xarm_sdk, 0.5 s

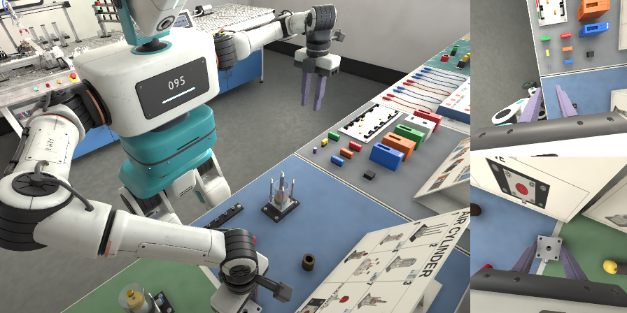R 514 -171 19, 0 0 -100, 13 -99 0, 57. L 302 387 235, 0 0 -100, 100 -8 0, 37. Base. Camera 696 -318 684, -57 51 -65, 71 70 -7
right.set_servo_cartesian([514.1, -170.8, 19.4, 179.9, 0.1, 7.7])
right.set_gripper_position(382)
left.set_servo_cartesian([301.5, 387.0, 234.5, 179.9, 0.0, 85.4])
left.set_gripper_position(243)
base.move(0.0, 0.0, 0.0)

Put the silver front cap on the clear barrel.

right.set_servo_cartesian([511.9, -167.9, 99.3, 179.9, -0.1, 6.6])
right.set_gripper_position(316)
